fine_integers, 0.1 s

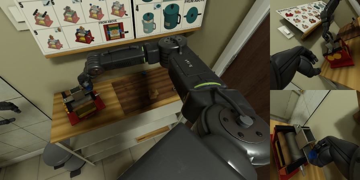R 589 -106 141, 1 -2 -100, 88 47 0, 11, tips 8 23 104, 18 56 106, 5 38 58, -9 35 52, -18 34 48. L 568 184 199, 23 -39 -89, -45 77 -46, 20, tips 12 -23 104, 18 -56 105, 3 -55 105, -10 -56 102, -23 -58 92. Base. Head -38 50. Camera 115 -47 605, 51 -40 -76, -62 -79 0
58944,-10589,14086,16040,26776,-224,1124,767,2315,10441,1780,5611,10550,526,3788,5770,-853,3495,5234,-1823,3365,4761,56849,18412,19904,-7745,28335,-6809,1982,1220,-2296,10413,1767,-5552,10541,337,-5525,10483,-1048,-5639,10221,-2302,-5778,9186,0,0,0,-6635,8675

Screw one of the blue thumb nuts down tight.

58928,-10601,14103,16050,26771,-229,0,1591,3424,10164,1453,4602,10257,525,3789,5705,-854,3492,5186,-1807,3366,4773,56833,18396,19916,-7744,28336,-6796,2008,1227,-2266,10419,1765,-5570,10545,339,-5542,10490,-1050,-5715,10228,-2304,-5853,9162,-4,4,-1,-6619,8672
